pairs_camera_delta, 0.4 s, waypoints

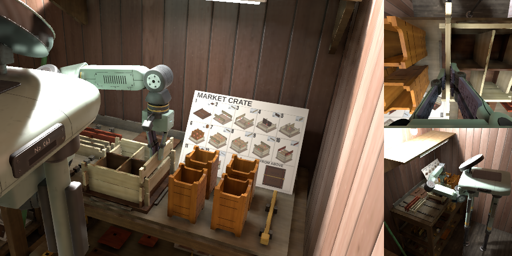R -109 82 1041, -6 91 41, -94 -19 28, 8. Base. Camera 663, 6 -91 -41

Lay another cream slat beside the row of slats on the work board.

position x=+0 y=-14 z=-6 rotation rx=+0.0 ry=+0.0 rz=+0.1 grip=-8 | base forward=+0 left=+0 turn_left=+0.0
